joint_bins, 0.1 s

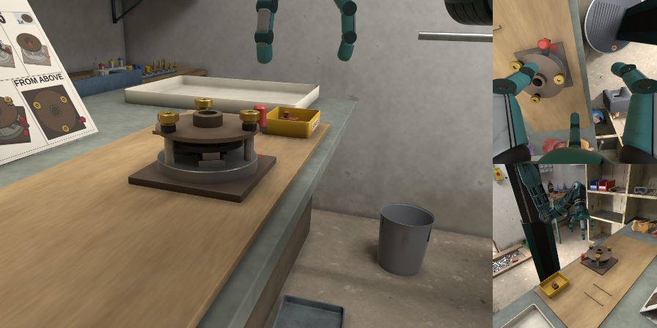R joints -51 6 126 -42 -112 -129, 326 198 201, 1 0 -100, -92 39 0, 126, tips 0 -71 153, 62 36 153, -62 36 153. Torso joints 842. Base. Camera 21 681 237, 58 -74 -34, -78 -62 2

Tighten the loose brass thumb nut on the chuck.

129 125 132 131 128 124 255 128 126 128 128 129 128 128 128 128 128 128 128 128
